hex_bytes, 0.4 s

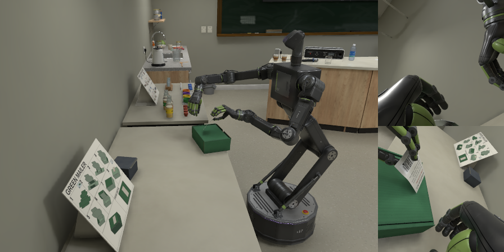R 46 658 1843, -3 100 -1, -37 -2 -93, 30, tips 15 24 124, 21 69 126, 4 70 125, -12 70 122, -27 72 110. L 147 630 1704, -90 41 -15, 41 91 7, 21, tips 15 -25 124, 21 -62 125, 4 -61 125, -12 -62 121, -28 -64 109. Base. Camera 1610, 0 38 93, 100 1 0

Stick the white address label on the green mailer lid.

800800800800800800AF7800800800800800800800800800800800800800800800800800800800800800D0C7FC7DC80D800800800800800800800800800800800800800800800
